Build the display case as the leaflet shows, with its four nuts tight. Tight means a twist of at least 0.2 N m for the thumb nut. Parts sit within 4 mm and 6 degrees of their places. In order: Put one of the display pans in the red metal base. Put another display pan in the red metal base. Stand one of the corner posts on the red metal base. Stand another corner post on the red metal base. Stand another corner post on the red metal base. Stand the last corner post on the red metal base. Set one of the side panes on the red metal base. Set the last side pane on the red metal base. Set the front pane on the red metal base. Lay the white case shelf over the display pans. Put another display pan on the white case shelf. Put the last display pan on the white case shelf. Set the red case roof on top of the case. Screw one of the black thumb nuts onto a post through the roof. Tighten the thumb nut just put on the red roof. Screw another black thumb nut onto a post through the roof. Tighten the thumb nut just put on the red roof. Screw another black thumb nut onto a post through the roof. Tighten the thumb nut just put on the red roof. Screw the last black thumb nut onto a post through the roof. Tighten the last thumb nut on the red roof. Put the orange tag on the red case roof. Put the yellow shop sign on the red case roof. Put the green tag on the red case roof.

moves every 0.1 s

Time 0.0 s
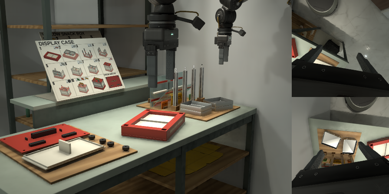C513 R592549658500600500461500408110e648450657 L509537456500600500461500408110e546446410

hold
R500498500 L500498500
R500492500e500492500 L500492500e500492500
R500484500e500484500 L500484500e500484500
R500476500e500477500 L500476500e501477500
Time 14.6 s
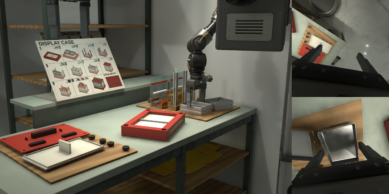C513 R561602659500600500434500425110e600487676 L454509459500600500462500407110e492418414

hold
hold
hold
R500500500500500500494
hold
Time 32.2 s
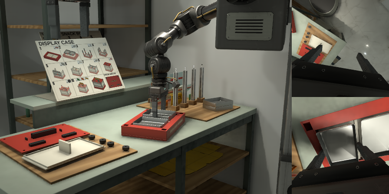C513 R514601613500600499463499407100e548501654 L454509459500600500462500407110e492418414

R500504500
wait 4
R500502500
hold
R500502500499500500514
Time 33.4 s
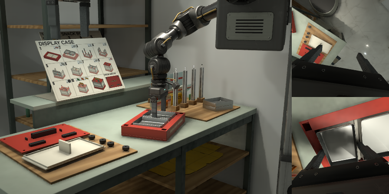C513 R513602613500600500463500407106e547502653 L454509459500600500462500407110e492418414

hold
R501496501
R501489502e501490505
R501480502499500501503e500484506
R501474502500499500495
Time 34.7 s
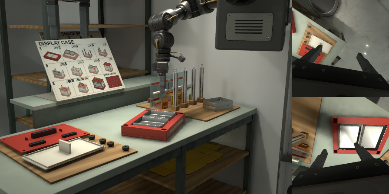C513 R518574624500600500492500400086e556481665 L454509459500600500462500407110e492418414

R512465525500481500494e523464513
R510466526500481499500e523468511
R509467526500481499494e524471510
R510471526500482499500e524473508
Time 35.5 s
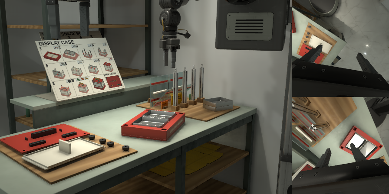C513 R527551645500600499542500409062e576461672 L454509459500600500462500407110e492418414

R513493531501483500494e524493505
R511497531500484500500
R511500530500484499493
R511503529500486500500
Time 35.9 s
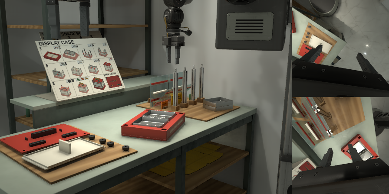C513 R532550657500600499561499421049e586460674 L454509459500600500462500407110e492418414

R509504526501488500500
R508506522501490500500
R506511518501491500500
R505516514500493500497
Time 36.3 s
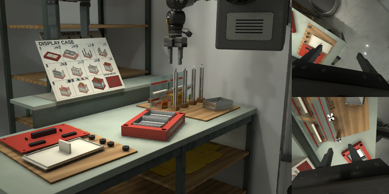C513 R535552666500600500573500431049e591462675 L454509459500600500462500407110e492418414

R502521509
R501523505500499500500
R500524501
R501524500
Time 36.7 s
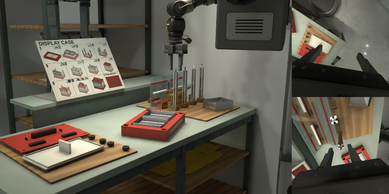C513 R535561669500600500575500434046e590466676 L454509459500600500462500407110e492418414

R501524499
R501523500
R500521500
R501519500
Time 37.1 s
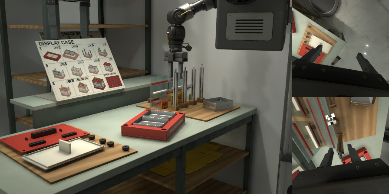C513 R536570669500600500575500434046e588470676 L454509459500600500462500407110e492418414

R500515500
R501511500
R501506500
hold
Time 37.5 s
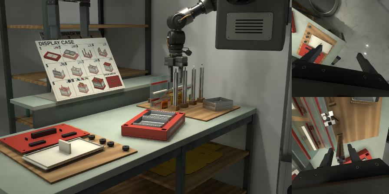C513 R536575669500600500575500434046e587473676 L454509459500600500462500407110e492418414

hold
hold
R499499500500500500460
R499500500500499500460
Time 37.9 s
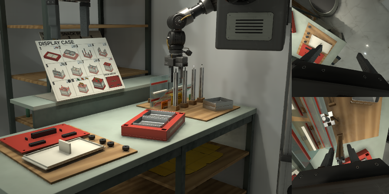C513 R536575669500600500575500434034e587473676 L454509459500600500462500407110e492418414

R500500500500499500460
R501500500500500500473
hold
hold
hold
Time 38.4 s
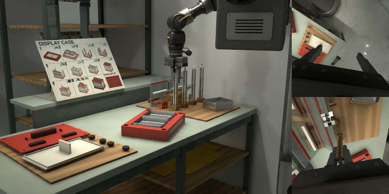C513 R536575669500600500575500434018e587473676 L454509459500600500462500407110e492418414

hold
R500494499
R501489499
R501485499
R501484499
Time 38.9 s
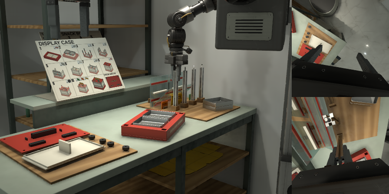C513 R536573669500600500575500434018e588471676 L454509459500600500462500407110e492418414

R501483499
R501483498
R503482497
R505480496
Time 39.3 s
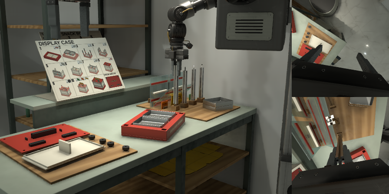C513 R537565668500600500575500434018e591469676 L454509459500600500462500407110e492418414

R508480494
R509479492
R507481491
R502484490500499500500
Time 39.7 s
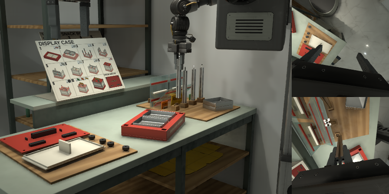C513 R540557665500600500575500434018e595466676 L454509459500600500462500407110e492418414

R496489486
R490493482500498500500
R484497477500497499500
R479499472500497499500
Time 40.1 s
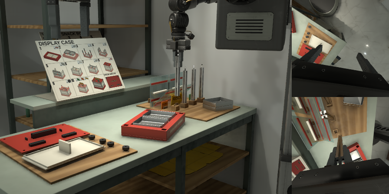C513 R537554659500600500577500436018e590464676 L454509459500600500462500407110e492418414

R474501466500496500500
R470501462500496501500e458495490
R471501461499495500500e456495487
R473500460499495500500e457495485
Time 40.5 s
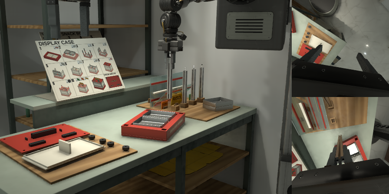C513 R526555645500600500580500440018e574463672 L454509459500600500462500407110e492418414

R473500459500495500500
R472499458500495501500
R472500459500495500500
R473500460499495500500
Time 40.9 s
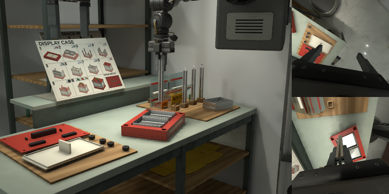C513 R515555629500600500584500446018e557462665 L454509459500600500462500407110e492418414

R471500459499495500500
R469499457500496501500e458498469
R470500457500496500500e458491465
R471500457500495500500e460488462
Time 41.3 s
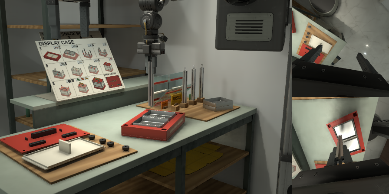C513 R503555612500600500587500451018e541462653 L454509459500600500462500407110e492418414

R471499458500495500500e464491462
R472499459500495501500e468497463
R473499459500495501500
R475500460500496500500
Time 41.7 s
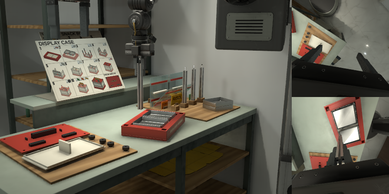C513 R492555596500600500590500457018e527459638 L454509459500600500462500407110e492418414

R477501464500496500500
R477501468500496501500
R480502472500497501500
R485504477500498500500
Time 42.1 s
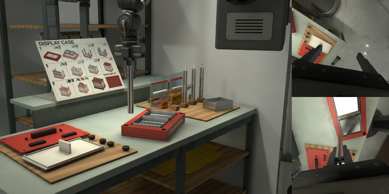C513 R483556582500600500592500462018e519461625 L454509459500600500462500407110e492418414

R489508484500498500500
R492512490
R495515494
R498516496
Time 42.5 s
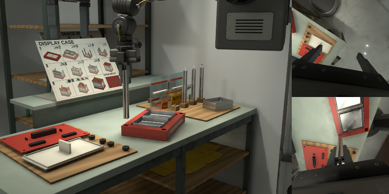C513 R479560577500600500593500463018e515465619 L454509459500600500462500407110e492418414

R499514499
R500510500
R500505501
hold
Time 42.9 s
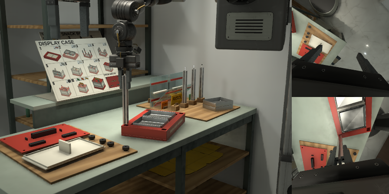C513 R479565577500600500593500464018e515468618 L454509459500600500462500407110e492418414

hold
hold
R501500501e500497500
R501501501e500497500
R501501501
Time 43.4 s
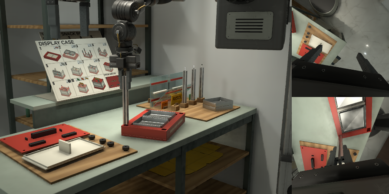C513 R479565577500600500593500463018e515468618 L454509459500600500462500407110e492418414

hold
R501500500
R501501500
hold
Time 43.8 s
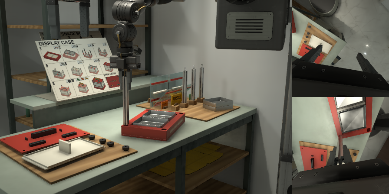C513 R479565577500600500593500463018e515468618 L454509459500600500462500407110e492418414

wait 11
R499500500
hold
hold
hold
R501500499
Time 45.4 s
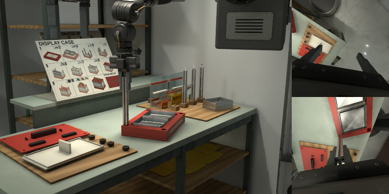C513 R479566577500600500593500464018e515468618 L454509459500600500462500407110e492418414

hold
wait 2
R500500500
hold
R500501500
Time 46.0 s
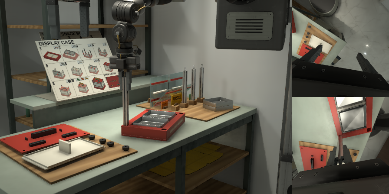C513 R479566577500600500593500463018e515468618 L454509459500600500462500407110e492418414

R500502500
hold
R501502500
R501502500
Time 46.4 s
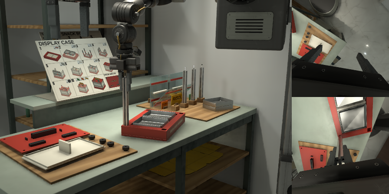C513 R479567577500600500593500464018e515469618 L454509459500600500462500407110e492418414

R501502500
hold
hold
R500500500
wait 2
R501503500
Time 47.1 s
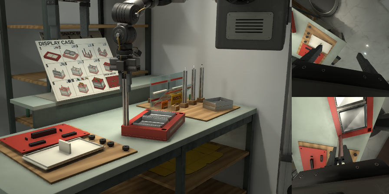C513 R479567577500600500593500463018e514469617 L454509459500600500462500407110e492418414

R501505500
R501507500
R500507500
R500507499
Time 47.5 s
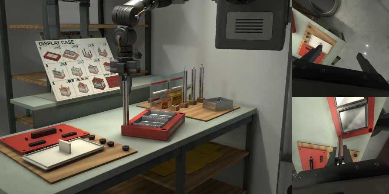C513 R479570577500600500593500464018e514471617 L454509459500600500462500407110e492418414

R500507499
R500506500
R500506501
R500505501
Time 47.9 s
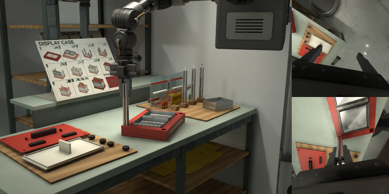C513 R479573577500600500593500463018e514473617 L454509459500600500462500407110e492418414

R500505500
hold
hold
hold
R500500500
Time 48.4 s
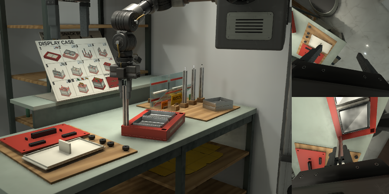C513 R479574577500600500593500463018e514474616 L454509459500600500462500407110e492418414

R500502500
R500503500
R500503500
R501504500
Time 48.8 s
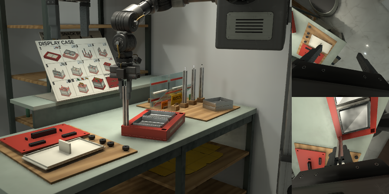C513 R479575577500600500593500464018e514475616 L454509459500600500462500407110e492418414

R501505500
R501506500
R500508500
hold
hold
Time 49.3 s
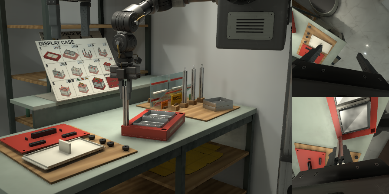C513 R479575577500600501593500464018e514475616 L455509459500600500462500407110e492418414

R500507501
R500506502
R500505501
R500503501
R500502501
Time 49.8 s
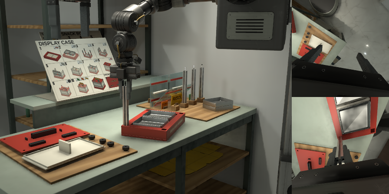C513 R479575577500600500593500464018e514475616 L454509459500600500462500407110e492418414

R500501501
R500499501
R501498500
hold
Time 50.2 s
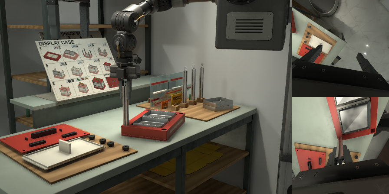C513 R479575577500600500593500464018e514475617 L454509459500600500462500407110e492418414

hold
hold
R500501500
R500503500
R501504500
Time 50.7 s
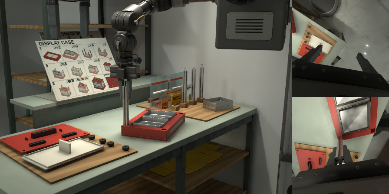C513 R479575577500600500593500464018e514475617 L454509459500600500462500407110e492418414

R501505501
R501506501
R500508501
R500510501
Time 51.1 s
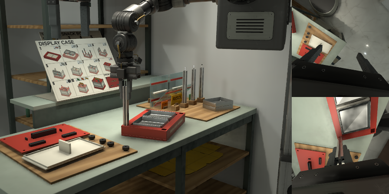C513 R479575577500600500593500464018e514475617 L454509459500600500462500407110e492418414

R500512501
R500512501
hold
hold
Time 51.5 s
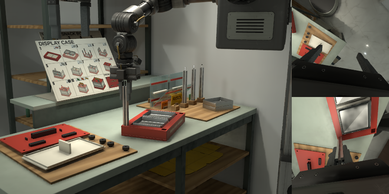C513 R479576577500600500593500464018e514476616 L454509459500600500462500407110e492418414

hold
R500506501
R500505501
R500503501
R500501501
R500499501
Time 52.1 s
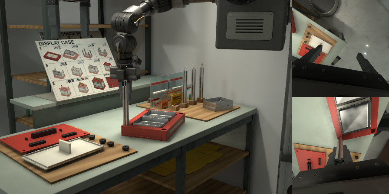C513 R479576577500600500593500464018e514476616 L454509459500600500462500407110e492418414

R500498501
hold
hold
hold
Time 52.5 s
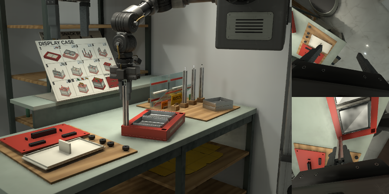C513 R479575577500600500593500464018e514476617 L454509459500600500462500407110e492418414

hold
R500500500
hold
R500501500
R501502500
hold
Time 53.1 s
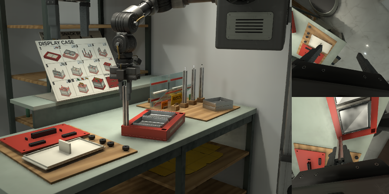C513 R479576577500600500593500464018e514476616 L454509459500600500462500407110e492418414

hold
R500501501
hold
R500501500
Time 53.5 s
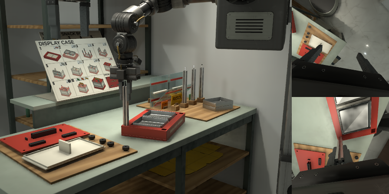C513 R479576577500600500593500464018e514476617 L454509459500600500462500407110e492418414

R500501500500500500522
hold
hold
hold
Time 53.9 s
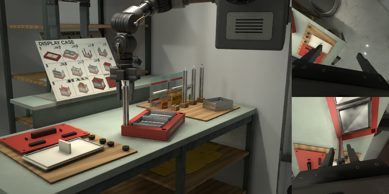C513 R479576577500600500593500463040e514476617 L454509459500600500462500407110e492418414

hold
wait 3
R500494500
R500488500500500500505e499487500
R500479501e501482502
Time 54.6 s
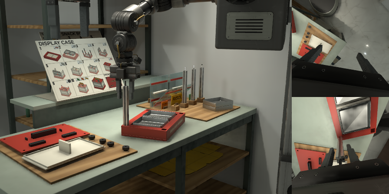C513 R479574577500600500593500463040e514474617 L454509459500600500462500407110e492418414

R501474500500499500503
R501469500
R501468501500500500500
R502468504
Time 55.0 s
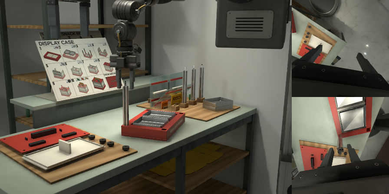C513 R479563577500600500593500464043e515466619 L454509459500600500462500407110e492417414

R505472508500501500500
R509478513
R512482517500502499500
R515488523500502499505e514488522
